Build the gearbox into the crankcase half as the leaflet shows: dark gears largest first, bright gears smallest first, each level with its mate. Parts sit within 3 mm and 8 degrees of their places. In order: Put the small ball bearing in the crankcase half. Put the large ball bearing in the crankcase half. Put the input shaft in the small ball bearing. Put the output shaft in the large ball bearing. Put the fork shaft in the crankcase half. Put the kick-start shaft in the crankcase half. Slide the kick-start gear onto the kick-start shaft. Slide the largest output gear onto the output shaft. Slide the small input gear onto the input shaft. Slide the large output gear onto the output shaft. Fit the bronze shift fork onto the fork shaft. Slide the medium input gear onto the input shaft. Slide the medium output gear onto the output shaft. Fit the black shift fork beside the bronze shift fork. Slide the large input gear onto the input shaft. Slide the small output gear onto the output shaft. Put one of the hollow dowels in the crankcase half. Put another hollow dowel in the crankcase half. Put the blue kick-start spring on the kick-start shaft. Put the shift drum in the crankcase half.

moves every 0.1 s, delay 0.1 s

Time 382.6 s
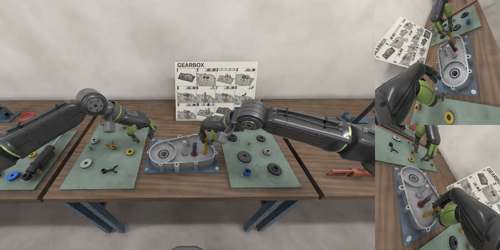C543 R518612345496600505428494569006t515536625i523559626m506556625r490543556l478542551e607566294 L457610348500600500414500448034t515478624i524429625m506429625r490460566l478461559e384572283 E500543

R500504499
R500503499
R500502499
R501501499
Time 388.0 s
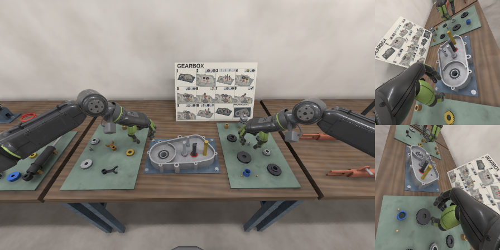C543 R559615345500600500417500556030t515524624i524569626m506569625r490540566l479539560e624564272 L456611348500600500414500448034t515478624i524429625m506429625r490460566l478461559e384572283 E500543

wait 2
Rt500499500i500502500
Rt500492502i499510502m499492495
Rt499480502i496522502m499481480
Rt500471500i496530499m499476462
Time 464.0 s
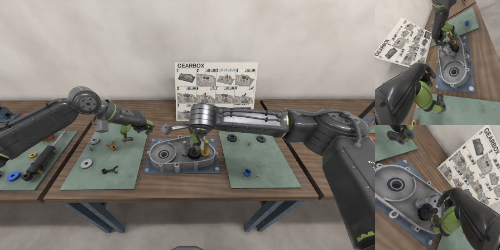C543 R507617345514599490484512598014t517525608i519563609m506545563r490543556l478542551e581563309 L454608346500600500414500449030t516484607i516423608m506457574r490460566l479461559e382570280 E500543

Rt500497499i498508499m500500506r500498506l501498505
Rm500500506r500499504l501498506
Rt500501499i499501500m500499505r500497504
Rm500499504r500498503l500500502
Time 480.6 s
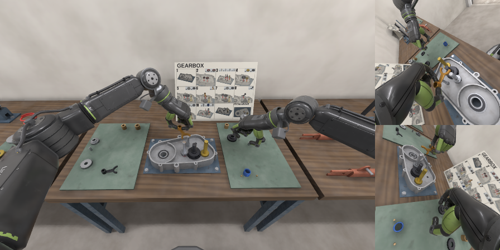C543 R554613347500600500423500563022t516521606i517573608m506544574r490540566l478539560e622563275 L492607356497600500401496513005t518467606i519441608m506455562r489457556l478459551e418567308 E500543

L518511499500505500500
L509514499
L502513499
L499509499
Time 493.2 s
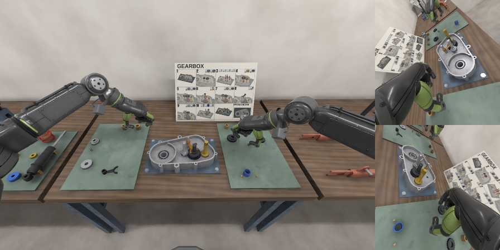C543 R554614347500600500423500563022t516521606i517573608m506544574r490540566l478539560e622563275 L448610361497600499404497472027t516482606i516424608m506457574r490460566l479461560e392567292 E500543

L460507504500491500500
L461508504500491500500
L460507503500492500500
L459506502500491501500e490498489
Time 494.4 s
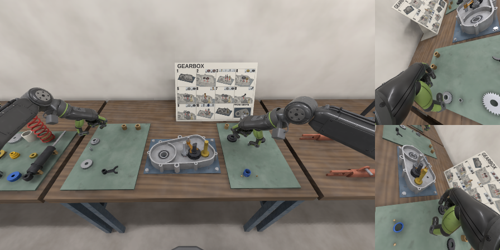C543 R554614347500600500423500563022t516521606i517573608m506544574r490540566l478539560e622563275 L395622366498600498423497437027t516482606i516424608m506457574r490460566l479461560e382570280 E500543

L488525497
L494520499
L498515500
L499511500
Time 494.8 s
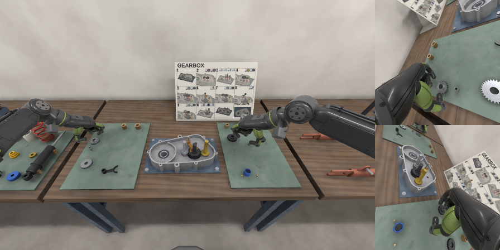C543 R554613347500600500423500563022t516521606i517573608m506544574r490540566l478539560e622563275 L390632366498600497424496435027t516482606i516424608m506457574r490460566l479461560e383573281 E500543

L500505499
hold
hold
hold
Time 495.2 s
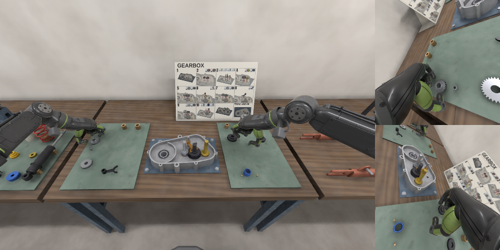C543 R554613347500600500423500563022t516521606i517573608m506544574r490540566l478539560e622563275 L390634366498600497424497435027t516482606i516424608m506457574r490460566l479461560e384574281 E500543

hold
hold
L502498500
hold
L501499499
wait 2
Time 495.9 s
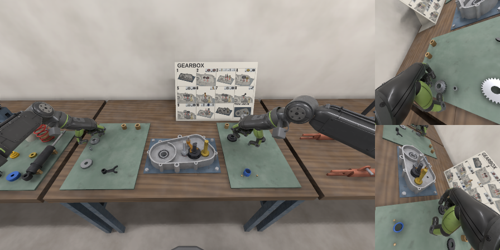C543 R554613347500600500423500563022t516521606i517573608m506544574r490540566l478539560e622563275 L390634366497600497424496435027t516482606i516424608m506457574r490460566l479461560e384574281 E500543

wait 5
L500500499
L500502499
L501505500
L501508500
L501508499
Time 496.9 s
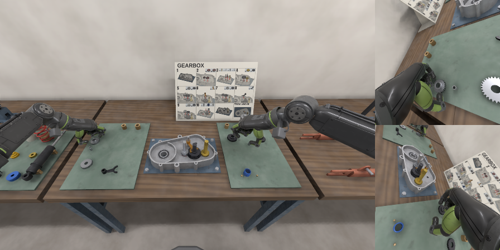C543 R554613347500600500423500563022t516521606i517573608m506544574r490540566l478539560e622563275 L390636366498600497424496435027t516482606i516424608m506457574r490460566l479461560e384575282 E500543

L501505499
L500503499
L500502499
hold
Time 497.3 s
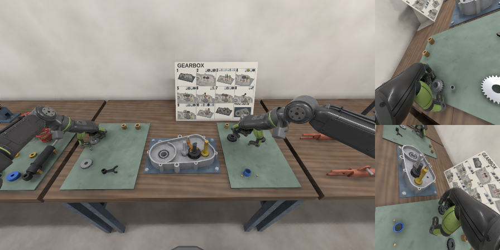C543 R554613347500600500423500563022t516521606i517573608m506544574r490540566l478539560e622563275 L390638366498600498424497435027t516482606i516425607m506457574r490460566l479461560e385576282 E500543

hold
Lt501496500i501504501
hold
Li501504501
Lt500498500i500504501
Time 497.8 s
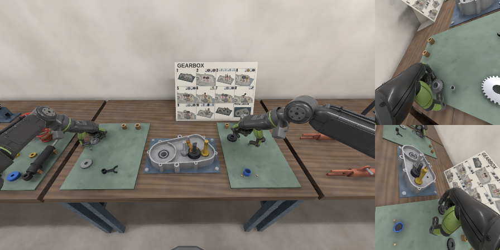C543 R554613347500600500423500563022t516521606i517573608m506544574r490540566l478539560e622563275 L390639366498600498424497435023t517479606i517428607m506457574r490460566l479461560e385576282 E500543

Lt500498500i500504501
Li500504501
Lt500500499i500501500
Lt500497499i500502499m500500498r500500498l500500498
Lm500500497r500500497l501500497
Lt500496500i500503500m500500497r500500497
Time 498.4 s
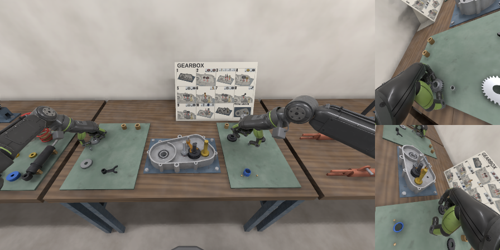C543 R554613347500600500423500563022t516521606i517573608m506544574r490540566l478539560e622563275 L390639366498600498424497435018t517477606i517431607m506457573r490460565l479461559e385576282 E500543

Li500504500m500500497r500500497l501499497
Lm500500497r500500497
Lm500500497r500500497l500500498
Lm500500497r500500497l500500498
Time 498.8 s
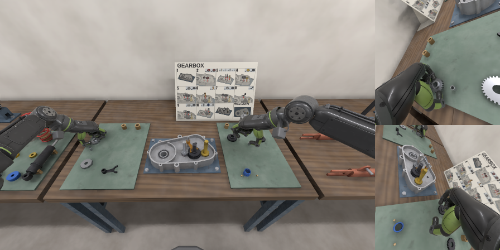C543 R554613347500600500423500563022t516521606i517573608m506544574r490540566l478539560e622563275 L390639366498600498424497435018t516476606i517431607m506456569r490460561l479460555e385576282 E500543

L499498498
L499495498m500500497r500499498
L500493499m500499498l500499499
L501490500
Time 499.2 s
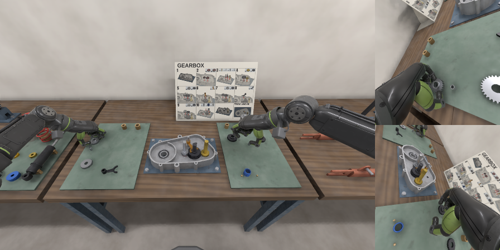C543 R554613347500600500423500563022t516521606i517573608m506544574r490540566l478539560e622563275 L390638366498600497424496435018t516476607i517431608m506456566r490459558l479460553e385576282 E500543

L501489499
L501489499r499499499
L501492499
hold
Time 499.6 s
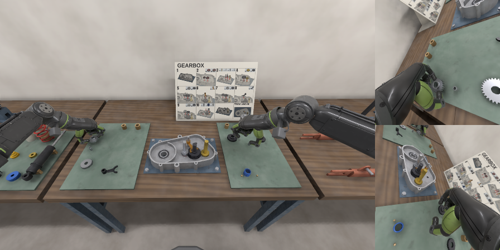C543 R554613347500600500423500563022t516521606i517573608m506544574r490540566l478539560e622563275 L390634366498600497424496435018t516476607i517431608m506456565r490458558l479459552e384575281 E500543

hold
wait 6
L503490499
L505481499
L507472498
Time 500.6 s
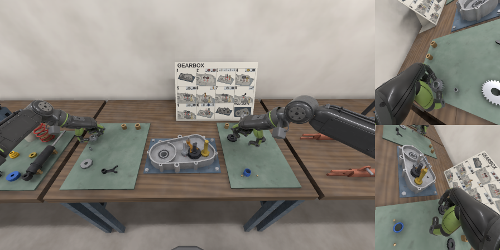C543 R554613347500600500423500563022t516521606i517573608m506544574r490540566l478539560e622563275 L391631366498600497424496435018t516476607i517431608m506456565r490458557l478459552e383574281 E500543

L510467496499500500500e493485496
L517471494
L525478493
L530484493
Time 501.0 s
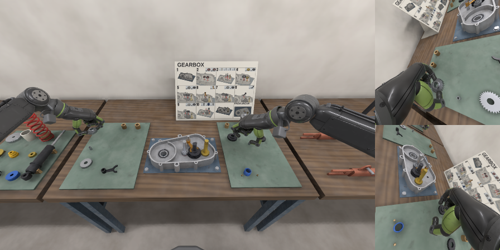C543 R554612347500600500423500563022t516521606i517573608m506544574r490540566l478539560e622563275 L397619364497600497424496435018t516476607i517431608m506456565r490458557l478459552e380568279 E500543

L534488493
L536491492
L536491492
L536491492e501495501
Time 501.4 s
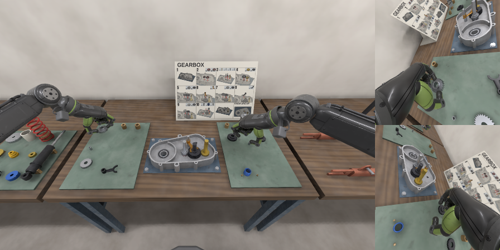C543 R554612347500600500423500563022t516521606i517573608m506544574r490540566l478539560e622563275 L412614361497600496424496435018t516476607i517431608m506456565r490458557l478459552e378566276 E500543

L536491492
L536491491
L535492490
L534491489
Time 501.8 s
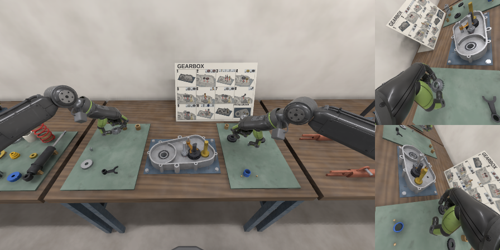C543 R554614347500600500423500563022t516521606i517573608m506544574r490540566l478539560e622564275 L427613358497600496424496435018t516476607i517431608m506456565r490458557l478459552e379567277 E500543

L534491489
L535490491
L535489492e508495512
L536490492
